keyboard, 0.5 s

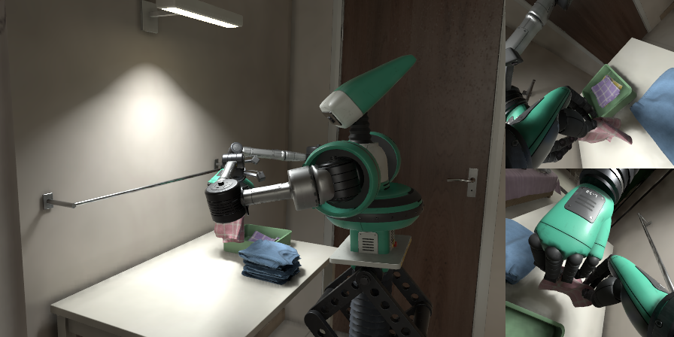R -104 392 1618, -1 100 -2, -47 -3 -88, 0, tips 15 36 125, 21 51 126, 4 50 126, -13 47 122, -28 49 109. L -32 390 1582, -18 97 15, -48 5 -88, 0, tips 13 -37 125, 21 -54 126, 4 -50 127, -12 -47 121, -27 -49 109. Base. Camera 1414, 0 15 99, 100 -1 0

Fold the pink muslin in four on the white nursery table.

R> a34 s69 x1 L> a35 s69 x1
